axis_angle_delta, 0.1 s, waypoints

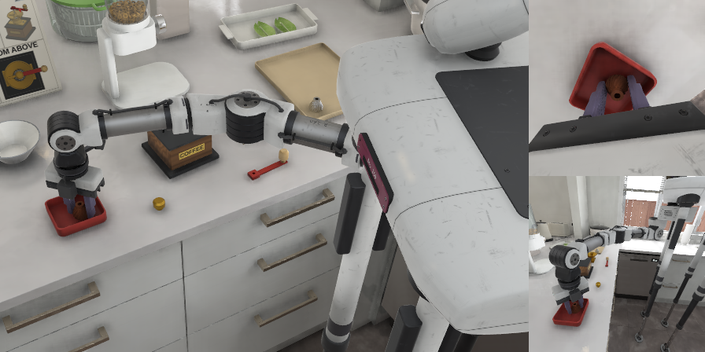R 444 667 20, 0 0 -100, -43 -90 0, 36. Camera -622 502 1116, 71 -16 -69, -18 -98 5

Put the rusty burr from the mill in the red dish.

position: 0.0 0.0 -0.3; rotation: 0.19 -0.25 -0.95 0.8; gripper: 0.0
